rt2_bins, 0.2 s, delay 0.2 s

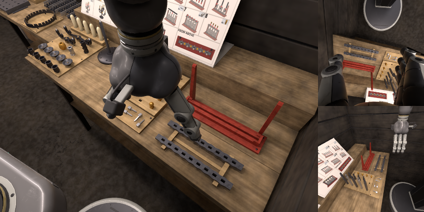R 365 -162 331, 0 0 -100, 0 100 0, 152, tips 0 -92 176, 30 90 178, 0 90 178, -30 90 178. Base. Camera 170 -303 668, 52 33 -79, 47 -88 -6

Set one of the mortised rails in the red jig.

0 128 128 114 128 128 128 0 128 128 128 128 128 128 128 128 128 128 128 128 128 128 128
